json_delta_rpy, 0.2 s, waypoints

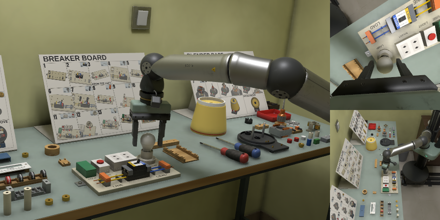R 701 -48 73, 0 0 -100, 95 32 1, 65. Camera 601 1122 500, 5 -96 -27, -99 -7 9

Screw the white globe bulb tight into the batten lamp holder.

{"arm": {"position": {"x": -0.2, "y": -0.1, "z": 0.2}, "rotation": {"roll": 0.0, "pitch": 0.0, "yaw": 15.0}}}
